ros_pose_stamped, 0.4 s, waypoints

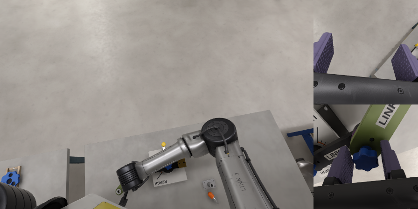R 133 89 175, 0 0 -100, -21 98 0, 45. L 282 450 787, 76 -19 -62, -40 -89 -21, 94. Base. Head 20 69. Camera 212 19 898, 34 12 -93, 34 -94 0
right_pose: {position: {x: 0.1334, y: 0.0888, z: 0.1752}, orientation: {x: 0.105, y: -0.994, z: 0.001, w: 0.000}}
right_gripper: {position: 0.0451}
left_pose: {position: {x: 0.2824, y: 0.4502, z: 0.7873}, orientation: {x: -0.871, y: 0.230, z: -0.434, w: 0.004}}
left_gripper: {position: 0.0940}
base: {forward: 0.0000, left: 0.0000, turn_left: 0.000}
head: {pan: 0.352, tilt: 1.200}

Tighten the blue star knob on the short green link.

right_pose: {position: {x: 0.1338, y: 0.0891, z: 0.1754}, orientation: {x: 0.514, y: -0.858, z: 0.000, w: -0.001}}
left_pose: {position: {x: 0.2825, y: 0.4503, z: 0.7873}, orientation: {x: -0.871, y: 0.230, z: -0.434, w: 0.005}}
base: {forward: 0.0001, left: 0.0000, turn_left: 0.000}
